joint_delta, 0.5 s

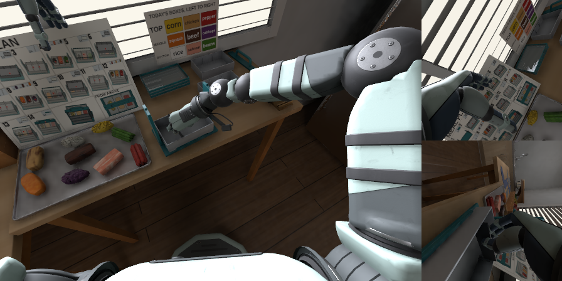R joints 126 11 38 97 -15 -23 -109, 487 80 53, 39 33 -86, -50 86 10, 0, tips 12 33 104, 20 44 105, 5 44 105, -8 36 47. L joints 157 29 43 70 72 -32 -50, 543 300 324, -1 0 -100, -100 -10 1, 81, tips 13 10 103, 18 -89 104, 3 -89 105, -11 -90 102. Torso joints 640. Base. Head -4 55. Camera 126 -3 501, 57 -4 -82, -7 -100 0

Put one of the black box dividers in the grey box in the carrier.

R485492491501495522482501t501508497i498495498m500496498r500500500 B500500500
